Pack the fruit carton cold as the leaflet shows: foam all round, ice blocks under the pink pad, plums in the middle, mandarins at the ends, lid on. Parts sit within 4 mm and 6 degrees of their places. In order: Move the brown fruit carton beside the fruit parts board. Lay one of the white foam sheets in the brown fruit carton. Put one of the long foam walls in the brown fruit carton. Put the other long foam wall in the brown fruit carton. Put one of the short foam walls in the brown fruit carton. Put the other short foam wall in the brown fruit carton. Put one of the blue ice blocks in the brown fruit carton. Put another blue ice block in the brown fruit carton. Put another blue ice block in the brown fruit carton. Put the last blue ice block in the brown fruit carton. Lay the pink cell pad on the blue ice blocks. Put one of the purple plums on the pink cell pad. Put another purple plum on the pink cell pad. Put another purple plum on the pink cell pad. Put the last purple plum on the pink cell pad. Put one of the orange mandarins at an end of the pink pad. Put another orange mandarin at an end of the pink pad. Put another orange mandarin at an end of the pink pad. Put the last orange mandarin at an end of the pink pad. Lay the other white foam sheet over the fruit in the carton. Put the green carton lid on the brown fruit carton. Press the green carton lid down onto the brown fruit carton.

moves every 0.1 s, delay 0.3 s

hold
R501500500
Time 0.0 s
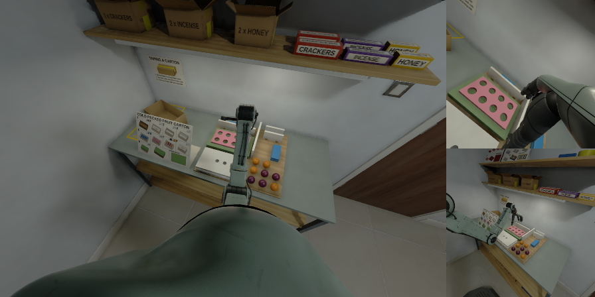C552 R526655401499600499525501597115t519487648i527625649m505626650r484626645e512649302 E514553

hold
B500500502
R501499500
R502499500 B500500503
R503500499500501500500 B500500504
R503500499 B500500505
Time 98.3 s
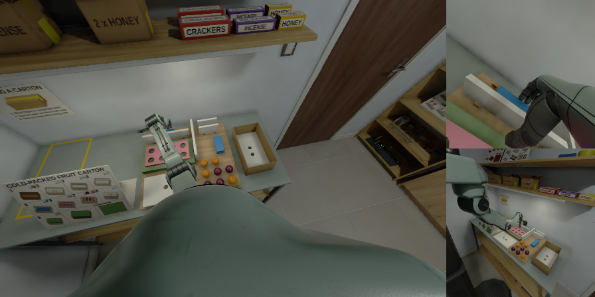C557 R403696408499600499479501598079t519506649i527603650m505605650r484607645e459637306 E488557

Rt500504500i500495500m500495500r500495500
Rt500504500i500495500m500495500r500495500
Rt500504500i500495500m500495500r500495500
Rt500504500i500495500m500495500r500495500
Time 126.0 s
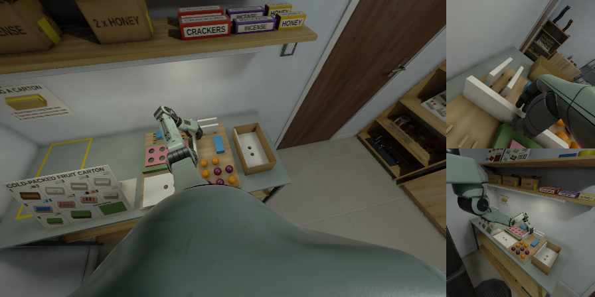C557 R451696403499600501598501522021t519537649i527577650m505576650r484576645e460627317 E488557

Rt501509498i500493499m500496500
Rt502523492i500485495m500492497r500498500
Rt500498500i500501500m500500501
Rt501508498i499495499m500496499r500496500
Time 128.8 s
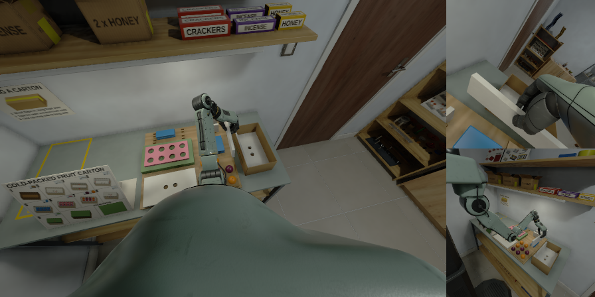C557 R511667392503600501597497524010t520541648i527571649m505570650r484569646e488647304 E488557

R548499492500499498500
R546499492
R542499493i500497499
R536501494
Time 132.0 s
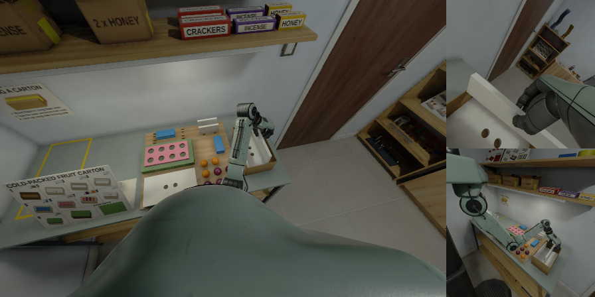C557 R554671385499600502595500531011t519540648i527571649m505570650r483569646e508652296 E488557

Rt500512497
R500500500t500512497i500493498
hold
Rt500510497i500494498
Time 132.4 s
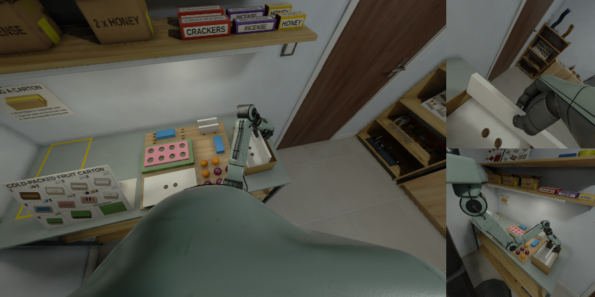C557 R554673385499600502595500531010t519541648i527571650m505570650r483568646e508652295 E488557

R500503500t499508498i500495499
R499508500t499507498i500496499m500498499r501499500
R499513500
R500517500t499506499i500497499
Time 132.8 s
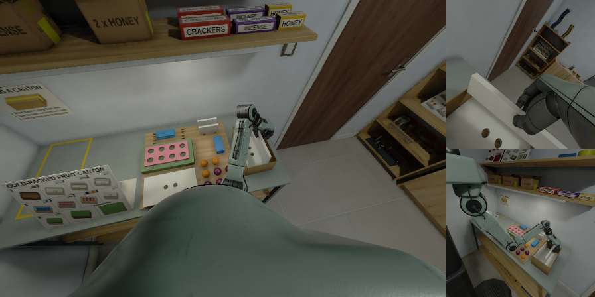C557 R554673385499600502595500531010t520541648i527571650m505570650r483568646e508652295 E488557

R500520500t499505499m500499500
R500521500
R499520500500499499500t499504499i500498500
R499519501t499503499r500499500
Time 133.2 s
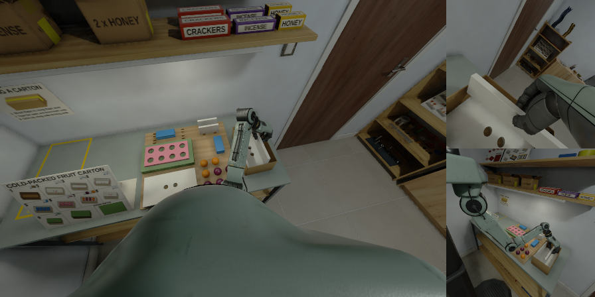C557 R554679385499600501595500531011t519540649i528571650m505570650r484568646e507653293 E488557

R499518501t499502499i500499499
R499517501
R500513501t500502499
R500509500t500504499i500498500
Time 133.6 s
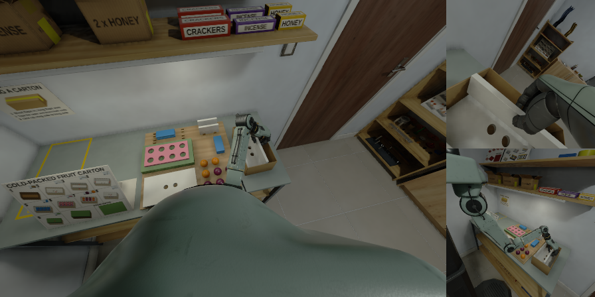C557 R553688385500600501595499532012t519540649i528572650m505570650r484568646e507654291 E488557

R500506499t501508498i499496499
R500506500t501511497i499495499m500498499r500498499
R500504500
Rt501508498
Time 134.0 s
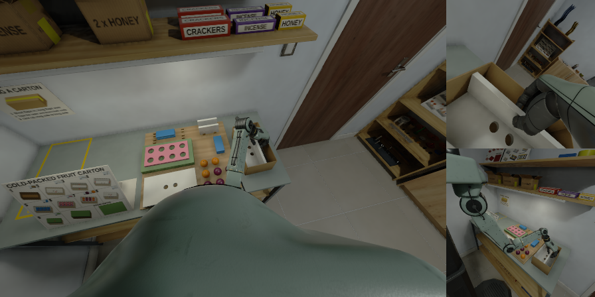C557 R553693385500600501595499532012t519540648i528572650m505570650r484568646e506655290 E488557

Rr500499500
Rt501507498
Rt501506499i500496499
Rt500503499i500498499m500499499
Rt500501500i500499500m500499500r500500499
Rt500500499i500501500m500501500r500501500
Rt500499500i500501500
Ri500502500m500502500r500502500
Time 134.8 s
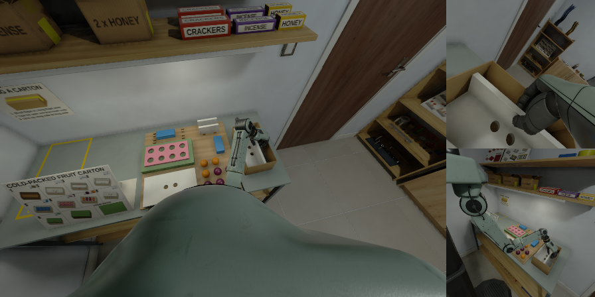C557 R553694386500600501595499532012t519540649i527572650m505570650r484568646e506655289 E488557

Rt500499500m500502500r500502500
Rt500496500i500504500m500505500r500505500
Rm500505500r500505500
Rt500498500m500504500r500507500
Rt500499500
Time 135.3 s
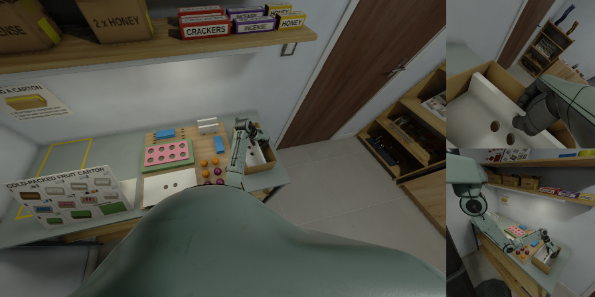C557 R553695385500600501595499532015t519539648i527574650m505572650r484570646e506655289 E488557

hold
hold
R500499500
R500497500
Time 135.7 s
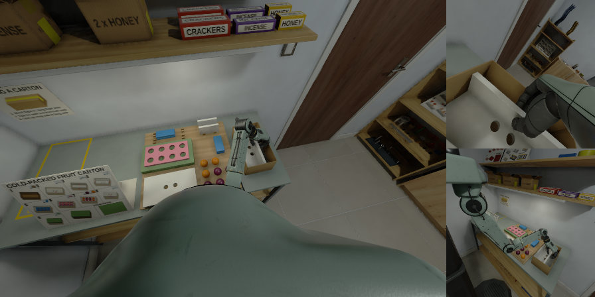C557 R553695385500600501595499532022t519535648i527577650m505577650r484577646e506655289 E488557

R500494500
R500493499
R500492499
R500489500
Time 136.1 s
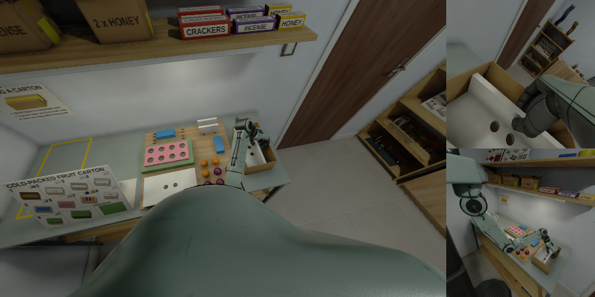C557 R553694385500600501595499532022t519535648i527577650m505577650r484578646e506655289 E488557

R500486500
R500484500
R500484500
R500488501
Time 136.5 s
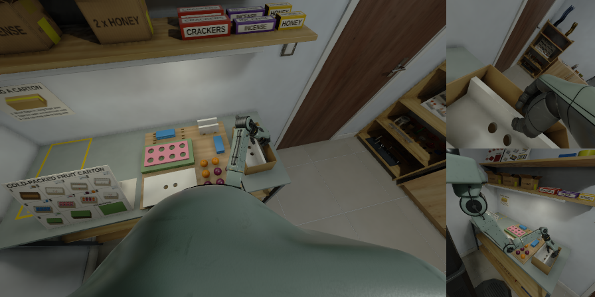C557 R553689385500600502595499532022t519535648i527577650m505577650r484578646e506655290 E488557

R500493500
hold
R500499500
hold
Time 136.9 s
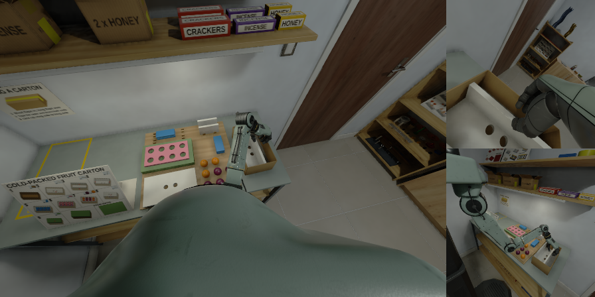C557 R553684385500600502595499532022t519535648i527577650m505577650r484578646e507654292 E488557

hold
R501500500500501498500t500496500i500504500m501504500r500504499
R503499500501501496500t500493500i500507500m501507500r500507499
R503498500502501495500t500490500i500510500m500510500r500510500
R504498500502502494500t501489500i500511500m500511500r500511500
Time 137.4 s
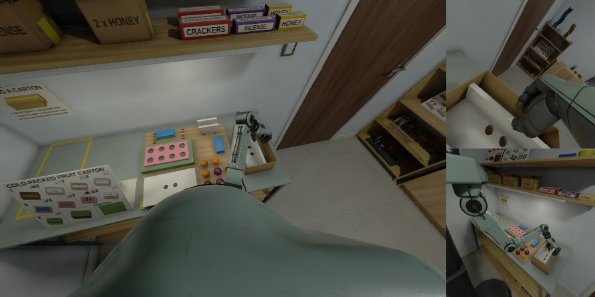C557 R554683385501600501595499532023t519535648i527577650m505577650r484578646e507654292 E488557

R505499500502502493500t501489500i500511500m500511500r500511500
R506499500502502492500t500489500i500511500m500511500r500511500
R506498499502502492500t500488500i500511500m500511500r500511500
R505497499502502493500t500488500i500511500m500511500r500511500
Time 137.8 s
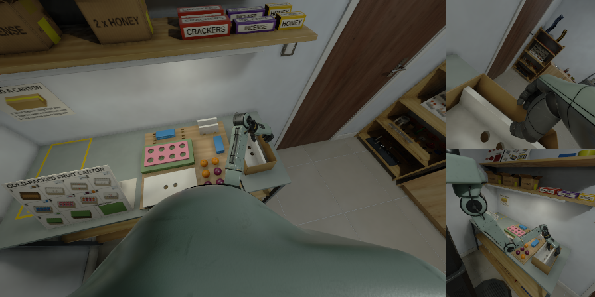C557 R556682386509600504595490529046t519524648i527589650m505589650r484590645e506654291 E488557

R504497500502502493500t500488500i500511500m500511500r500511500
R505498501502502493500t500489500i500511500m500511500r500511500
R505498501502502493500t500489500i500511500m500511500r500511500
R505498500502502493500t500490500i500510500m500510500r500510500
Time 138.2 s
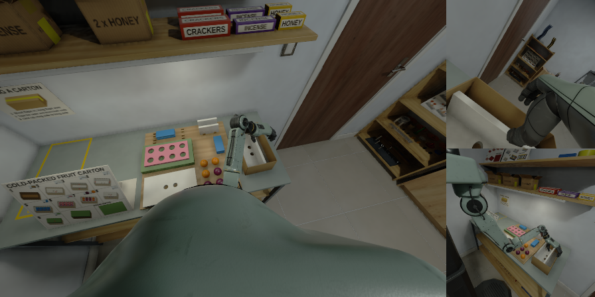C557 R559681385520598506594479526074t519510649i527603650m505603650r484604645e504655289 E488557

R504499499502501494500
R502499499502501496500
R501499500
R500499501500500499500
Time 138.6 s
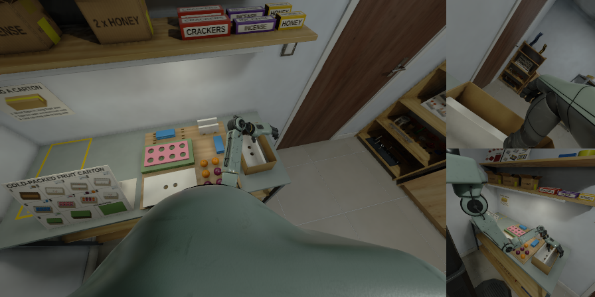C557 R561680386531595508592468522101t519496649i527617650m505616650r484617646e503656288 E488557

hold
R500500500
hold
hold
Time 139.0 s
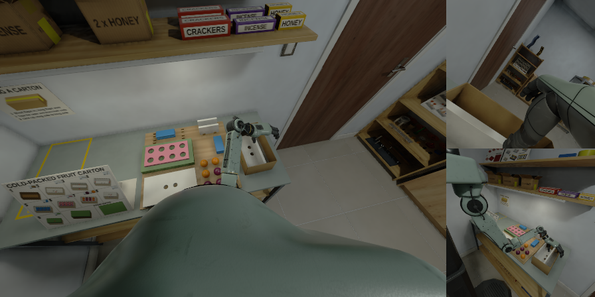C557 R562680386534594509591465522105t519494649i527618650m505618650r484619646e503656287 E488557

R500504500
R500510500
R500517499
R500521499
R499524500
R499526500
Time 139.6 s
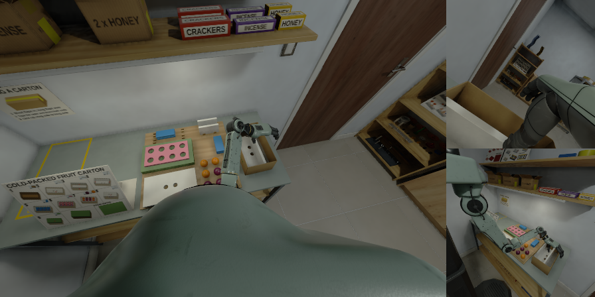C557 R562682386534594509591465522105t519494649i527618650m505618650r484619646e503657287 E488557

R500525500
R500523500
R500518500
R500512499
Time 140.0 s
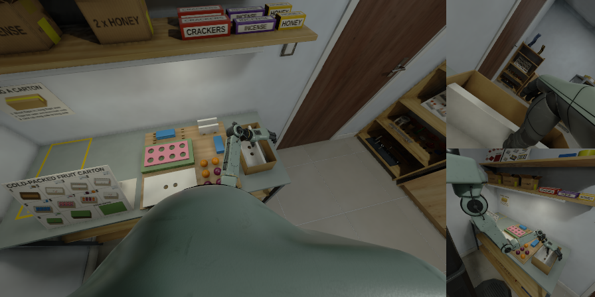C557 R561692386534594509591465522105t519494649i527618650m505618650r484619646e502657286 E488557

R500508499
R500507500
R500504500
hold
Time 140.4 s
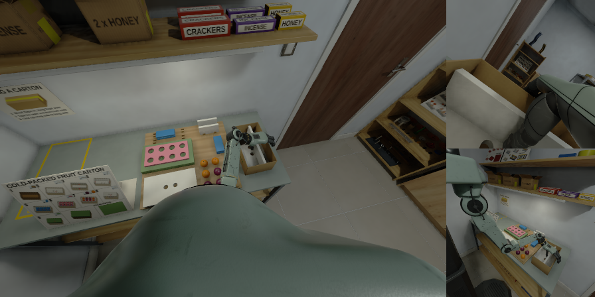C557 R562700386534594509591465522105t519494649i527618650m505618650r484619646e502657285 E488557

hold
R502501500
R504501501i500499500
R505501502
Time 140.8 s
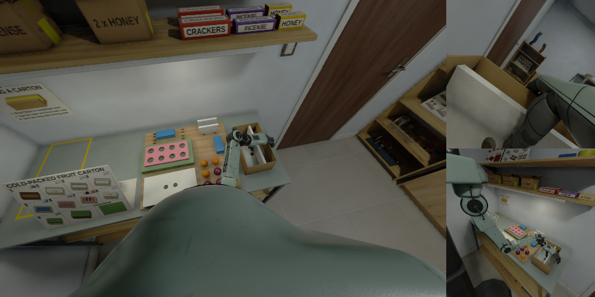C557 R562702386534594509591465522105t519494649i527619650m505618650r484619646e502657285 E488557

R506500502
R506500502
R507499502
R508499502
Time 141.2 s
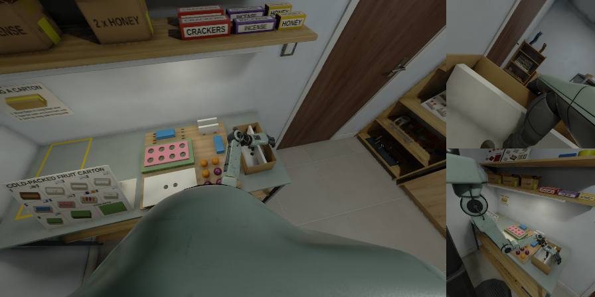C557 R563703386534594509591465522104t519494649i527618650m505618650r484619646e503657286 E488557

R508500502
R507500502
R506500502
R506500502
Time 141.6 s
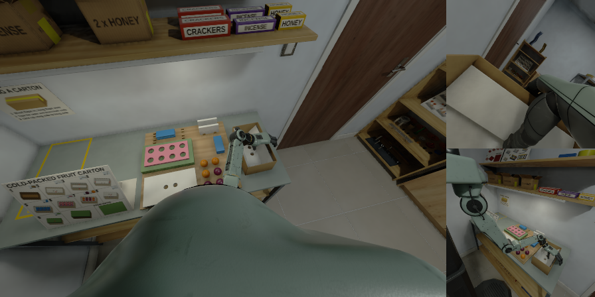C557 R567702387534594509591465522104t519494649i527618650m505618650r484619646e504656287 E488557

R507500501
R507499501
R507499501
R507500502
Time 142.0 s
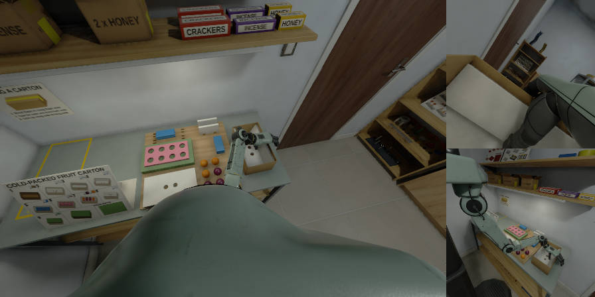C557 R570702388534594509591465522104t519494649i527618650m505618650r484619646e505656288 E488557

R507500502
R507499501
R507500501
R506501501
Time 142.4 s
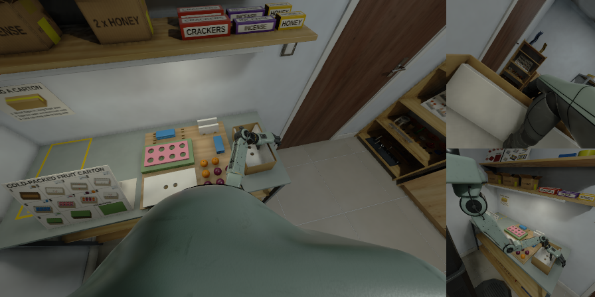C557 R573702388534594509591465522104t519494649i527618650m505618650r484619646e506655289 E488557

R505501501
R503500501
hold
hold
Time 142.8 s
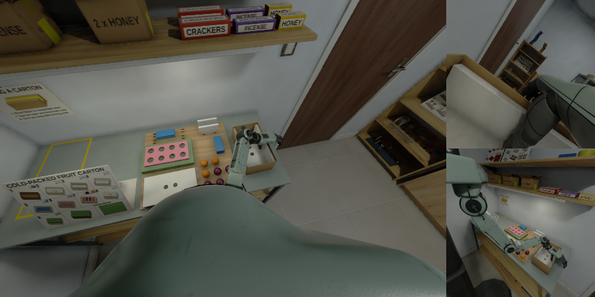C557 R576703389534594509591465522104t519494649i527618650m505618650r484619646e508654290 E488557

R496498499t500501500i500499500m500499500r500499500
R492496498i500495500m500495500r500495500
R491489497i500492500m500492500r500492500
R494481497i500490500m500490500r500490500
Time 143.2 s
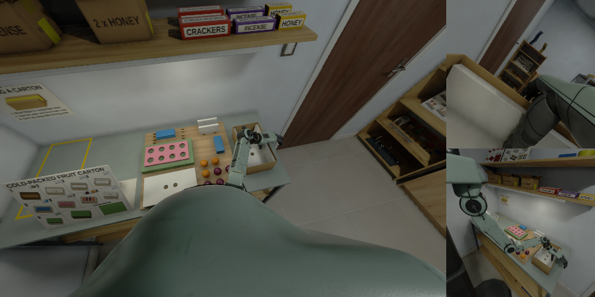C557 R576702389534594509591465522105t519494648i527618650m505618650r484619646e508654291 E488557

R497472499i500490500m500489500r500489500
R498467500i500489500m500489500r500489500
R497463500i500489500m500489500r500489500
R495462501499499500500i500489500m500489500r500489500
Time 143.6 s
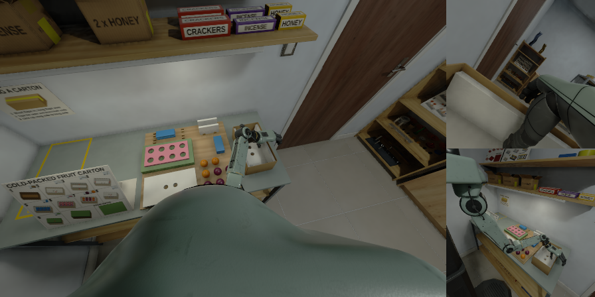C557 R573696388534594509591465522094t519495648i527608650m505609650r484609645e507655289 E488557

R487465505499496501500i500489500m500489500r500489500
R478470508498491501500i500489500m500489500r500489500
R470482511497487502500t500512501i500496499m500499499r500495500
R466494513497485503500t500502500i500499500m500499500r500499500
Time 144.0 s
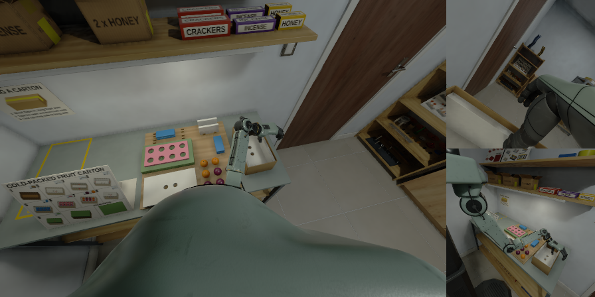C557 R571680388533594510591465523080t519495648i527594650m505594650r484595646e506655290 E488557

R464500515497484503500t500504500i500498500m500497500r500498500
R464501515496483503500t500503499
R464500516496483503500t500508500
R465500516497484503500t500510500
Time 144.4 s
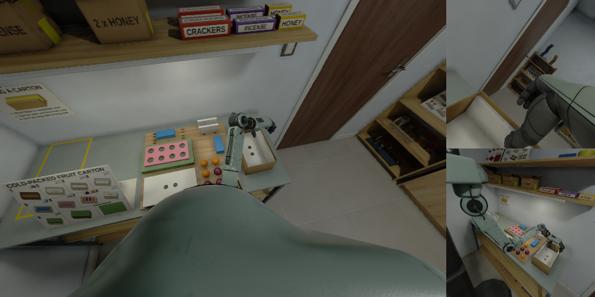C557 R557673394528595512585470542069t519501649i527588650m505589650r484588646e504655290 E488557

R464500516497483504500t500511500
R465499515497483504500t500511500
R464498515497483503500t500511500
R463499515497483503500t500511500
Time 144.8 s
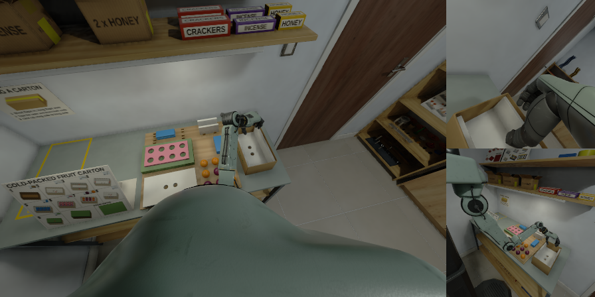C557 R541674401521597512573476564057t519509649i527585650m505585650r484586645e501655290 E488557

R463500515497483504500t500507500
R464500515497484504500t500506500
R464499515497484503500t500506499i500497499m500498499
R463499515497483503500t501517497i500491498m500495499
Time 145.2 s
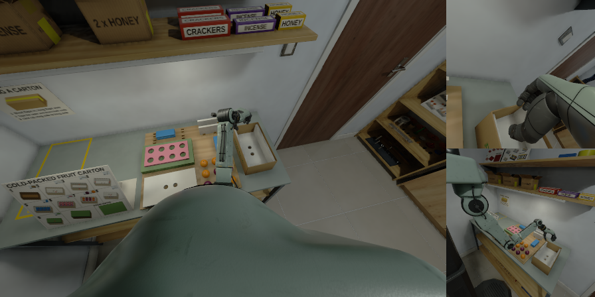C557 R524673408514598512554483582043t519522649i527584650m505585650r484586645e499654293 E488557

R462499516497483504500t500502500i500501500m500501500
R463500516497484504500t500497501
R463502518497484503500m500503501
R463505519497483503500
